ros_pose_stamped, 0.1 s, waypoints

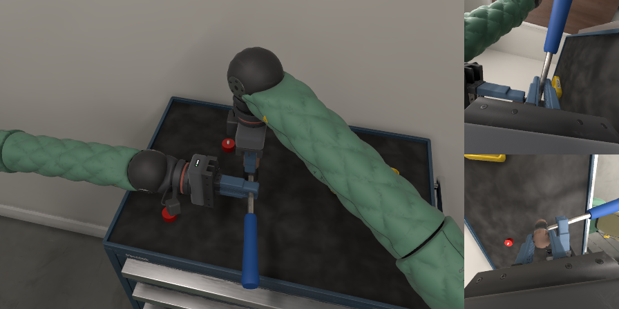R 681 -229 165, 0 -1 -100, -98 -22 0, 30. L 638 -247 127, 15 -99 0, 0 0 -100, 10. Camera 177 -386 817, 59 23 -77, 36 -93 0
right_pose: {position: {x: 0.6815, y: -0.2290, z: 0.1650}, orientation: {x: 0.780, y: -0.626, z: 0.003, w: 0.003}}
right_gripper: {position: 0.0296}
left_pose: {position: {x: 0.6380, y: -0.2473, z: 0.1269}, orientation: {x: -0.052, y: 0.705, z: -0.705, w: 0.055}}
left_gripper: {position: 0.0102}

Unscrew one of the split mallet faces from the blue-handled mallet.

right_pose: {position: {x: 0.6814, y: -0.2285, z: 0.1649}, orientation: {x: 0.871, y: -0.491, z: 0.003, w: 0.002}}
right_gripper: {position: 0.0242}
left_pose: {position: {x: 0.6382, y: -0.2469, z: 0.1271}, orientation: {x: -0.053, y: 0.703, z: -0.708, w: 0.046}}
left_gripper: {position: 0.0000}
